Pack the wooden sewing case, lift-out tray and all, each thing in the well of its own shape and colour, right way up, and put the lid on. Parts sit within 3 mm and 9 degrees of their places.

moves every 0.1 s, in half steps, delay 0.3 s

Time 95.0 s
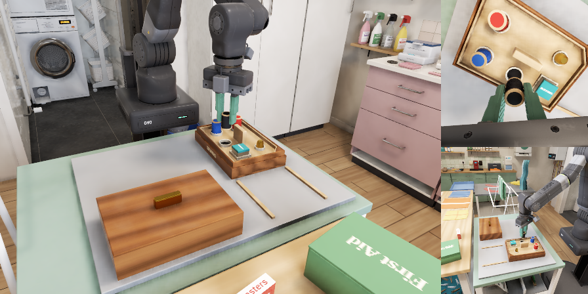C528 R506581437500600500588500452024e475463502

hold
hold
R500510500
R498518500
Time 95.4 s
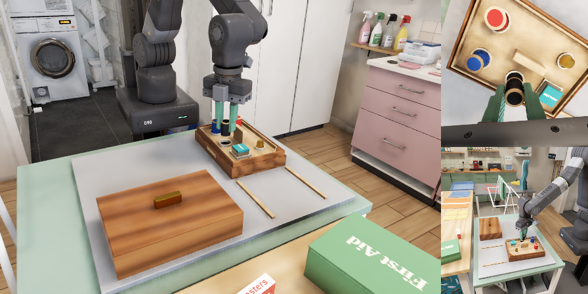C528 R506585437500600500588500452024e477465500

R499520502
R499518502
R499518502
R498514500
R498508500
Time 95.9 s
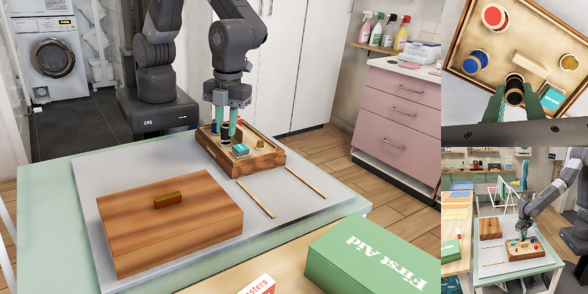C528 R506589437500600500588500452024e479466498

R499504502500500500514
R499502502500500500507
hold
hold
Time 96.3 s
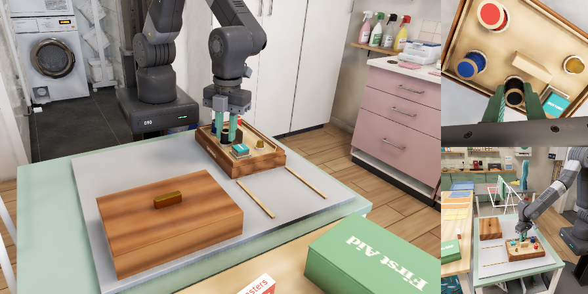C528 R506592437500600500588500452024e480467497

hold
hold
R500494500
R500480500
